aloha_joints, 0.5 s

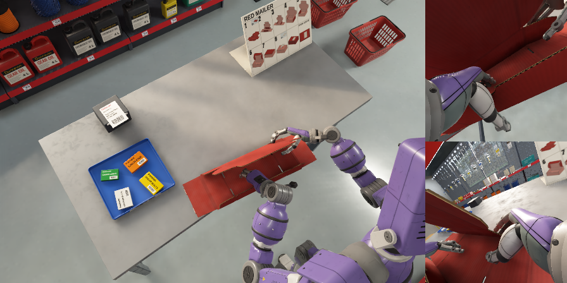R joints 30 21 0 95 74 -61 15, 511 -121 56, -3 88 -48, 100 3 0, 53, tips 15 13 124, 21 81 125, 4 81 125, -13 81 122. L joints 40 19 -41 120 4 -94 43, 442 59 18, 0 1 -100, -100 4 0, 96, tips 16 7 124, 21 -106 124, 3 -106 125, -13 -107 122. Torso joints 480. Base. Camera 266 486 1235, 32 -29 -90, -58 -81 6
[0.691, 0.339, -0.713, 2.091, 0.061, -1.638, 0.746, 1.00, 0.016, 0.007, 0.124, 0.021, -0.106, 0.124, 0.003, -0.106, 0.125, -0.013, -0.107, 0.122, 0.527, 0.358, -0.006, 1.656, 1.292, -1.067, 0.263, 0.55, 0.015, 0.013, 0.124, 0.021, 0.081, 0.125, 0.004, 0.081, 0.125, -0.013, 0.081, 0.122, 0.480, 0.000, 0.000, 0.000]

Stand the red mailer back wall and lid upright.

[0.699, 0.331, -0.706, 2.056, 0.106, -1.641, 0.729, 1.00, 0.016, 0.007, 0.124, 0.021, -0.106, 0.124, 0.008, -0.109, 0.126, -0.012, -0.107, 0.122, 0.522, 0.315, -0.045, 1.674, 1.235, -1.033, 0.301, 0.51, 0.016, 0.013, 0.124, 0.021, 0.080, 0.125, 0.004, 0.074, 0.125, -0.012, 0.077, 0.122, 0.479, 0.000, 0.000, 0.000]
